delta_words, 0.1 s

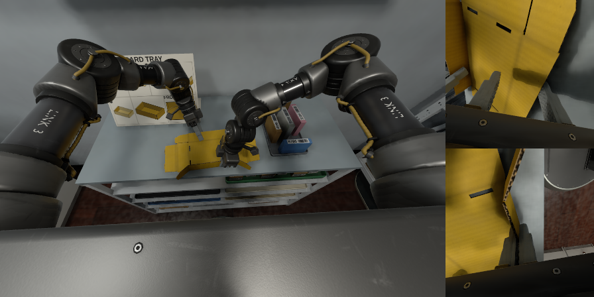R -2 554 273, -26 96 -4, 14 0 -99, 2. L -101 548 414, 34 83 -44, -11 50 86, 56. Base. Head -3 58. Camera 582, 0 85 53, 100 0 0

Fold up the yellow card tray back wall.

R left 1 away 10 cw 1 open 23 L near 1 tipaway 0 close 1 B500500500
